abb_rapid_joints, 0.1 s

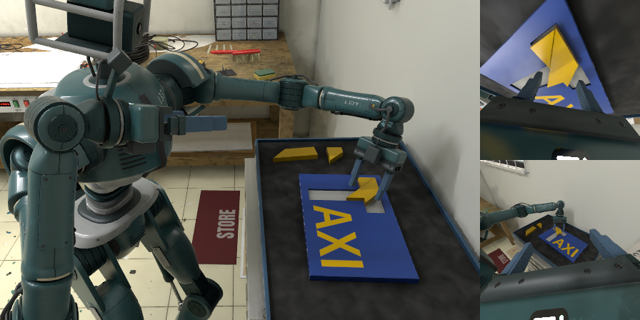R joints 67 39 -3 123 -79 87 -7, 367 -140 385, 39 87 -29, 91 -31 29, 110. L joints 77 39 -63 57 -87 101 -90, 566 280 42, -12 -35 -93, 95 -32 0, 66. Torso joints 423. Base. Camera 719 -608 695, -42 72 -55, 87 50 -1
T_ROB_R: MoveAbsJ [66.9,39.5,-2.9,122.9,-78.9,87.1,-7.1], vmax, fine, tool0;
T_ROB_R: g_MoveTo 110.0;
T_ROB_L: MoveAbsJ [77.2,38.8,-63.5,57.4,-86.6,100.5,-90.4], vmax, fine, tool0;
T_ROB_L: g_MoveTo 66.5;
Set_torso [423.4];
Set_base [0.0,0.0,0.0];

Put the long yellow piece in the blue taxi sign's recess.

T_ROB_R: MoveAbsJ [67.0,39.5,-3.0,122.9,-78.9,87.1,-7.0], vmax, fine, tool0;
T_ROB_L: MoveAbsJ [77.7,43.9,-63.2,67.9,-87.9,100.3,-87.2], vmax, fine, tool0;
